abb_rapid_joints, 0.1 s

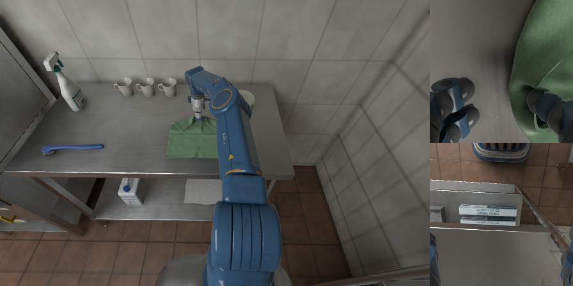R joints -42 35 -15 116 -14 41 -50, 379 11 1101, 0 0 -100, 0 100 0, 115, tips 0 -72 116, 15 70 117, -15 70 117. L joints 87 67 -56 39 64 64 -32, -107 814 943, 0 15 -99, 0 -99 -15, 45, tips 0 35 116, 15 -33 117, -15 -32 117. Torso joints 308. Camera -21 75 1635, -1 62 -79, 100 1 0
T_ROB_R: MoveAbsJ [-42.1,34.9,-14.9,115.6,-13.7,41.2,-49.7], vmax, fine, tool0;
T_ROB_R: g_MoveTo 114.6;
T_ROB_R: Set_thumb [0.0,-71.6,115.8];
T_ROB_R: Set_index [15.3,70.4,117.4];
T_ROB_R: Set_middle [-15.3,70.4,117.4];
T_ROB_L: MoveAbsJ [87.0,66.8,-56.0,39.3,64.4,64.1,-32.4], vmax, fine, tool0;
T_ROB_L: g_MoveTo 45.0;
T_ROB_L: Set_thumb [0.0,35.0,116.0];
T_ROB_L: Set_index [15.2,-32.7,117.4];
T_ROB_L: Set_middle [-15.2,-32.4,117.4];
Set_torso [307.7];

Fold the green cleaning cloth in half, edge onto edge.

T_ROB_L: MoveAbsJ [87.6,65.9,-56.0,37.5,64.0,64.9,-31.2], vmax, fine, tool0;
T_ROB_L: g_MoveTo 44.7;
T_ROB_L: Set_thumb [0.0,34.6,116.1];
T_ROB_L: Set_index [15.1,-33.3,118.1];
T_ROB_L: Set_middle [-15.3,-32.5,117.6];
